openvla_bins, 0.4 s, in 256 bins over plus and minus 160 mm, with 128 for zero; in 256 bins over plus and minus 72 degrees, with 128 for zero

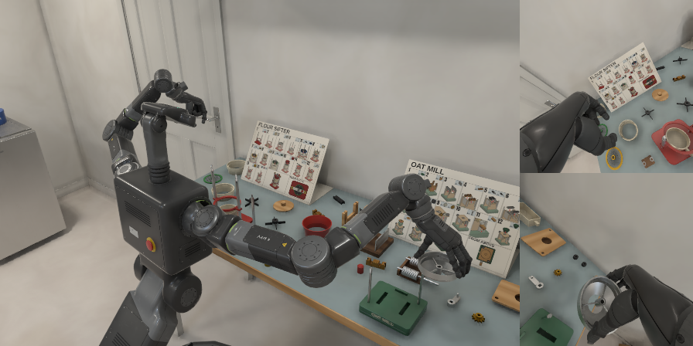R 470 232 1103, 4 91 42, 81 22 -55, 96, tips 14 -13 122, 21 104 125, 4 102 125, -13 98 121, -28 98 106. L -251 -208 1740, 18 92 35, -70 37 -61, 17, tips 15 -25 124, 16 -69 125, 6 -44 74, -10 -40 66, -21 -39 59. Base. Camera 991, -6 -89 -46

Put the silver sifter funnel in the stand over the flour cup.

79 98 164 127 113 121 230 128 128 128 128 128 128 128 128 128 128 128 128 128 128 128 106 151 141 124 130 124 57 128 128 128 128 128 128 128 128 128 128 128 128 128 128 129 128 128 128
